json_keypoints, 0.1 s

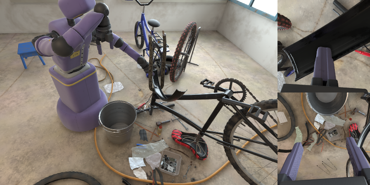R 377 19 780, 0 0 -100, 0 100 0, 68. L 395 488 372, 45 44 -78, 5 -88 -47, 0. Camera 941 -456 1158, -43 59 -68, 79 61 3
{"right": {"points": [376.8, 19.0, 899.8, 376.7, -24.7, 779.7, 376.7, 63.3, 779.9]}, "left": {"points": [341.0, 435.7, 465.7, 395.3, 479.4, 367.5, 394.3, 497.1, 376.9]}}

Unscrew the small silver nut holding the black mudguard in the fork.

{"right": {"points": [376.8, 19.0, 899.8, 376.7, -24.7, 779.7, 376.8, 63.3, 779.9]}, "left": {"points": [323.1, 416.5, 469.4, 376.6, 458.6, 370.1, 375.7, 476.4, 379.2]}}
